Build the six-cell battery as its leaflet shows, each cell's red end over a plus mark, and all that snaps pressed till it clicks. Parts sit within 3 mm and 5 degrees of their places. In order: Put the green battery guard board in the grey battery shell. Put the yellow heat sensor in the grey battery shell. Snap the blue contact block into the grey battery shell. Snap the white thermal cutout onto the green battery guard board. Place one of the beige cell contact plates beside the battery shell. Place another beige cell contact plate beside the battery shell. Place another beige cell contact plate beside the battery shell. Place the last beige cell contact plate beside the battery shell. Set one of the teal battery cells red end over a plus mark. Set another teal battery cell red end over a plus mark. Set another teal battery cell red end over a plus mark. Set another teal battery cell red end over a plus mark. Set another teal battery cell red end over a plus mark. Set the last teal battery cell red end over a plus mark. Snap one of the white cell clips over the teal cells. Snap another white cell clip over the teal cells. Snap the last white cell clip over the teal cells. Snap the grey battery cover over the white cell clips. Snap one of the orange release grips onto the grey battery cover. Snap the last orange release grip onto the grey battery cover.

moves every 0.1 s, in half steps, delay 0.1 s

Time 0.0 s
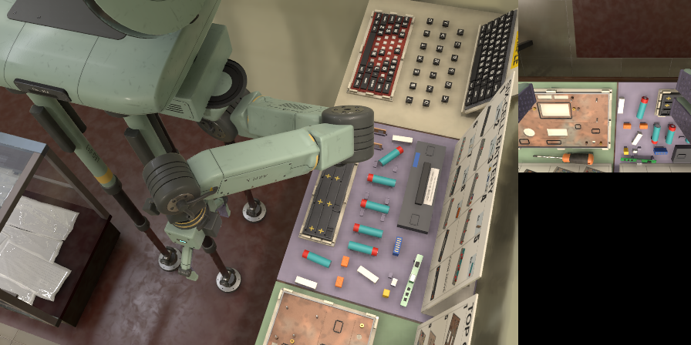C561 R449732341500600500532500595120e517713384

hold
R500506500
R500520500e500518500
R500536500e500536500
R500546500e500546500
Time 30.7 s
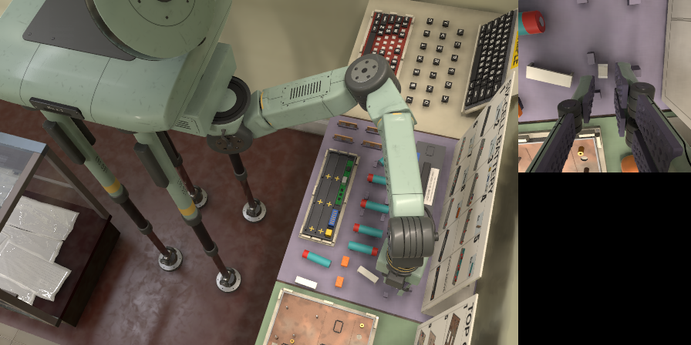C561 R539781335500600500590500457019e533731424

R499506503
R500514504499502498500
R499520503
R498522501
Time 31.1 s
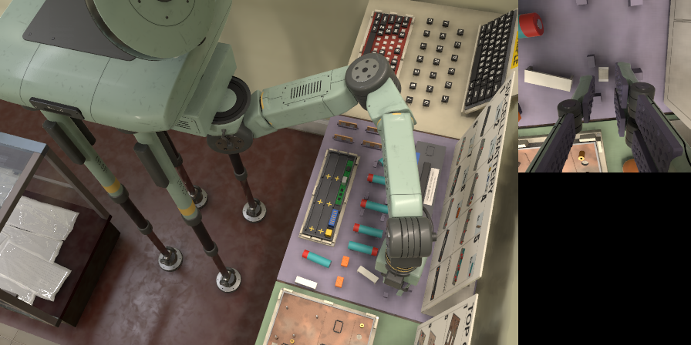C561 R539783335501600500590499456019e533731425

R500518500
R503512501
R500506500
hold
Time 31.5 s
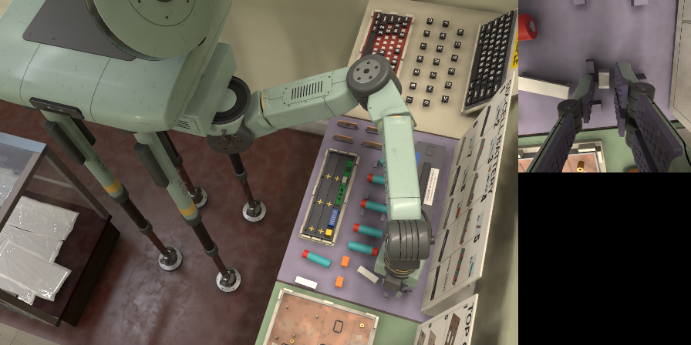C561 R539787335500600500590499456019e534733426

hold
R500500500
R500500500500500500481
hold
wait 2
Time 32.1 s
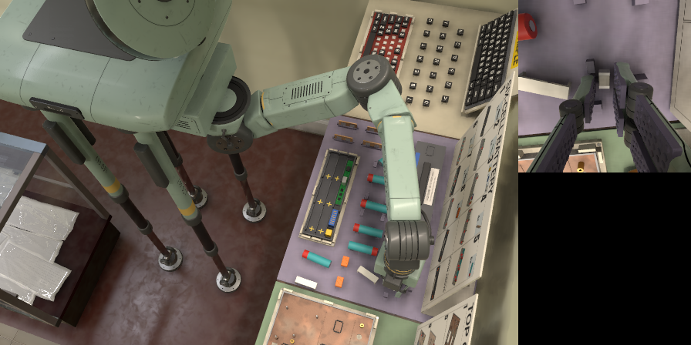C561 R539787335501600500590499456014e534733426

hold
hold
R500498500
R500482500
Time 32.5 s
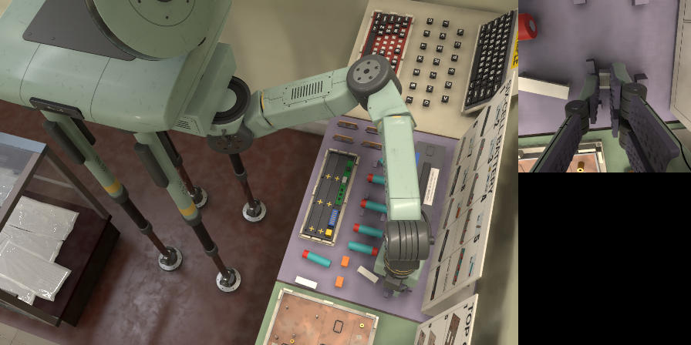C561 R539787335500600500590499456009e534733426

R501466502500502500500
R499462507500512500500
R496468515503524501500
R493482527503546501500
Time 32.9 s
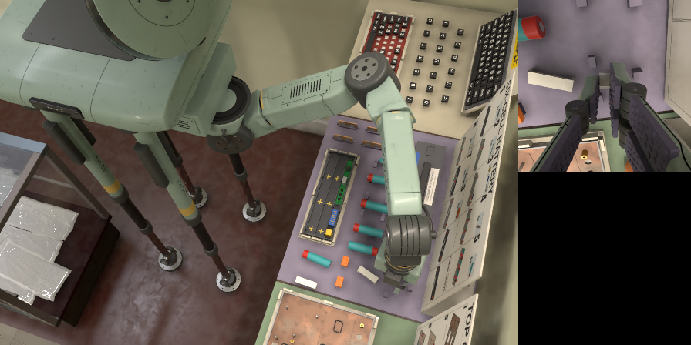C561 R538780336500600499587499451009e533730426

R490494542500566500500
R489500558500576500500e512528556
R484500571501582502500
R483500574501584502500
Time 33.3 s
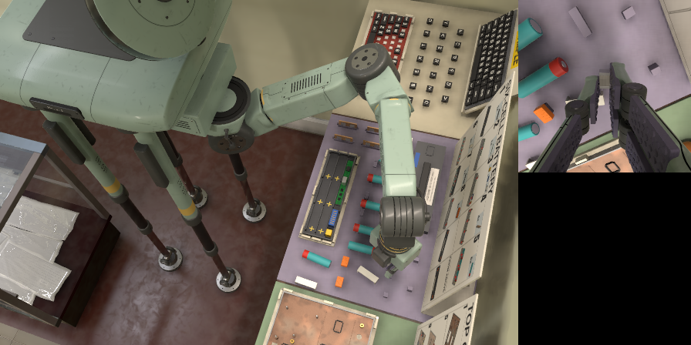C561 R536778347501600499553499415009e534735438

R483500578503586501500
R483500578503584501500
R483500578501584502500e490516570
R482500576501584502500e479500575
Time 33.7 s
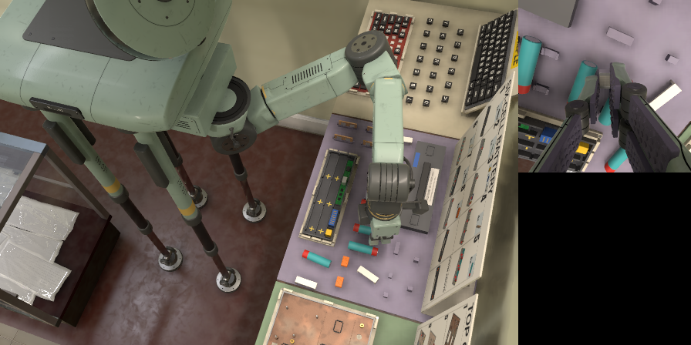C561 R532778364500600499491499400009e534740454

R480500577502584499500e475498575
R482502576503582501500e469496578
R484502580503586501500e467502577
R483500578501584502500e462502575
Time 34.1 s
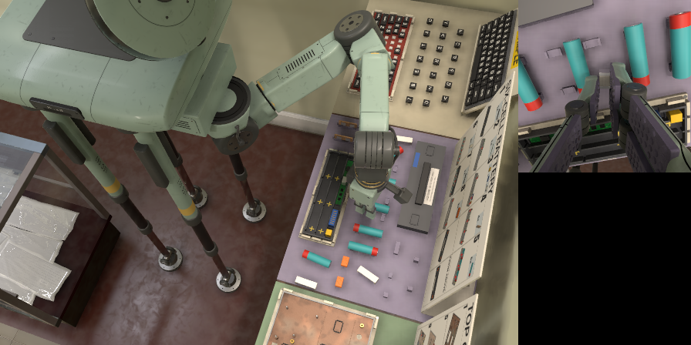C561 R527778381501600500433500426009e527740471

R482500576501584502500e453496576
R482500576503586501500e447492572
R484500571503582501500e447494566
R486500561501580502500e450496558
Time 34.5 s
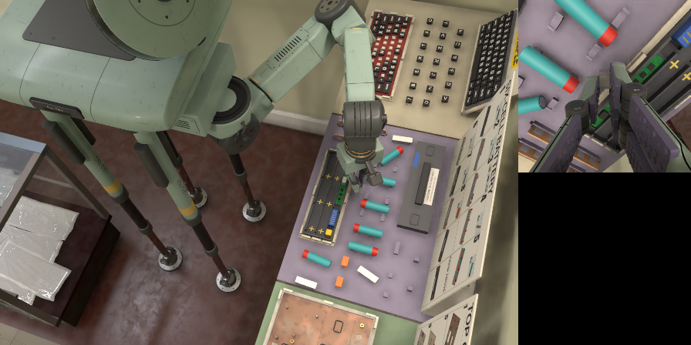C561 R524778396500600500404500473009e518740483

R488500547501572502500e460498542
R491506533502556499500e476508529
R496510520500534500500e482506519
R500512509501516502500e485492511
